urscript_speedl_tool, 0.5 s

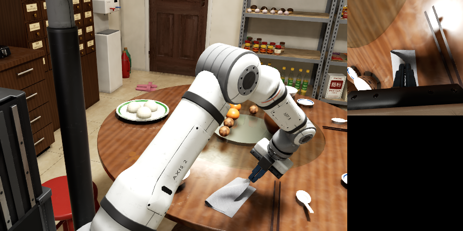R 264 590 829, -36 90 25, 67 43 -60, 2. Camera 650, 1 42 91, 100 -3 0

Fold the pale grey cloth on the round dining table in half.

speedl(in_tool([0.030, 0.015, 0.058, 0.08, 0.06, -0.01]), a=5)
rq_move(255)
